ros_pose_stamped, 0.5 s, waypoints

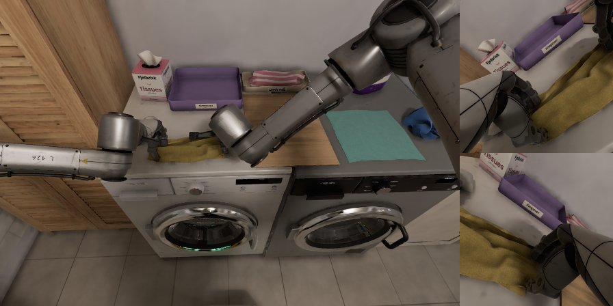R 630 19 23, 9 1 -100, 100 0 9, 36, tips 14 25 134, 25 76 135, 7 77 135, -11 77 131. L 608 223 24, 9 0 -100, -100 0 -9, 46, tips 14 -20 134, 25 -82 135, 6 -82 135, -11 -82 132. Base. Head 0 49. Camera 134 2 548, 66 0 -76, 0 -100 0
right_pose: {position: {x: 0.6295, y: 0.0191, z: 0.0233}, orientation: {x: 0.705, y: 0.708, z: 0.032, w: 0.028}}
right_gripper: {position: 0.0357}
right_thumb: {thumb_x: 0.0143, thumb_y: 0.0247, thumb_z: 0.1338}
right_index: {index_x: 0.0246, index_y: 0.0765, index_z: 0.1353}
right_middle: {middle_x: 0.0065, middle_y: 0.0767, middle_z: 0.1353}
right_ring: {ring_x: -0.0113, ring_y: 0.0773, ring_z: 0.1312}
left_pose: {position: {x: 0.6084, y: 0.2231, z: 0.0243}, orientation: {x: -0.706, y: 0.707, z: -0.032, w: 0.034}}
left_gripper: {position: 0.0455}
left_thumb: {thumb_x: 0.0136, thumb_y: -0.0200, thumb_z: 0.1339}
left_index: {index_x: 0.0249, index_y: -0.0819, index_z: 0.1352}
left_middle: {middle_x: 0.0064, middle_y: -0.0815, middle_z: 0.1353}
left_ring: {ring_x: -0.0114, ring_y: -0.0817, ring_z: 0.1316}
base: {forward: 0.0000, left: 0.0000, turn_left: 0.000}
head: {pan: 0.000, tilt: 0.851}

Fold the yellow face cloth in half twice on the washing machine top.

right_pose: {position: {x: 0.6300, y: 0.0193, z: 0.0187}, orientation: {x: 0.705, y: 0.708, z: 0.033, w: 0.028}}
right_gripper: {position: 0.0359}
right_thumb: {thumb_x: 0.0142, thumb_y: 0.0247, thumb_z: 0.1338}
right_index: {index_x: 0.0246, index_y: 0.0768, index_z: 0.1353}
right_middle: {middle_x: 0.0065, middle_y: 0.0767, middle_z: 0.1354}
right_ring: {ring_x: -0.0114, ring_y: 0.0772, ring_z: 0.1312}
left_pose: {position: {x: 0.6082, y: 0.2231, z: 0.0195}, orientation: {x: -0.707, y: 0.706, z: -0.033, w: 0.035}}
left_gripper: {position: 0.0458}
left_thumb: {thumb_x: 0.0140, thumb_y: -0.0197, thumb_z: 0.1340}
left_middle: {middle_x: 0.0063, middle_y: -0.0814, middle_z: 0.1352}
left_ring: {ring_x: -0.0114, ring_y: -0.0815, ring_z: 0.1316}
base: {forward: -0.0002, left: 0.0000, turn_left: 0.000}
